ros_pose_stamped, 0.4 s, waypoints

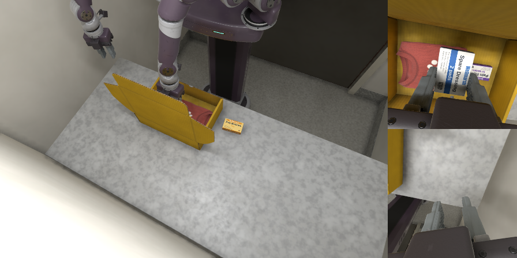R 358 -345 240, 0 1 -100, 38 -92 0, 31. L 426 -14 157, 16 -2 -99, -4 -100 1, 49. Base. Camera 808 362 1047, -33 -25 -91, -45 89 -8
right_pose: {position: {x: 0.3580, y: -0.3448, z: 0.2404}, orientation: {x: -0.981, y: -0.195, z: -0.001, w: 0.003}}
right_gripper: {position: 0.0314}
left_pose: {position: {x: 0.4255, y: -0.0143, z: 0.1565}, orientation: {x: 0.997, y: -0.019, z: 0.080, w: 0.009}}
left_gripper: {position: 0.0490}
base: {forward: 0.0000, left: 0.0000, turn_left: 0.000}

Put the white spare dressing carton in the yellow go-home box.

right_pose: {position: {x: 0.3598, y: -0.3555, z: 0.2473}, orientation: {x: -0.943, y: -0.331, z: 0.000, w: 0.004}}
right_gripper: {position: 0.0344}
left_pose: {position: {x: 0.4316, y: -0.0700, z: 0.1423}, orientation: {x: 0.996, y: -0.034, z: 0.087, w: 0.002}}
left_gripper: {position: 0.0465}
